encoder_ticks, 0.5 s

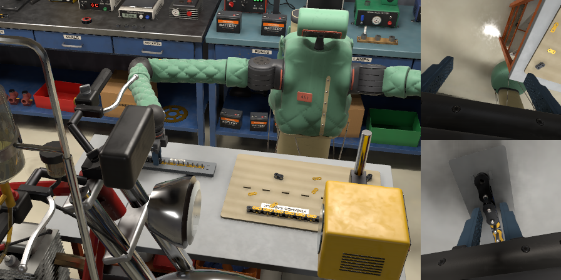R joints 92 90 -82 113 -86 99 -63, 580 -623 32, 0 0 -100, -100 7 0, 28. L joints 115 66 -83 106 109 -115 45, 647 425 279, 0 0 -100, 0 -100 0, 110. Torso joints 487. Base. Camera 2142 -201 1342, -79 -11 -60, -12 99 -1
3094,3074,1115,3336,1067,3170,1333,28,3356,2796,1103,3256,3293,741,2565,110,487,0,0,2048

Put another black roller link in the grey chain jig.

3119,3053,1140,3346,1092,3215,1379,28,3361,2793,1104,3250,3296,736,2564,110,480,0,0,2048
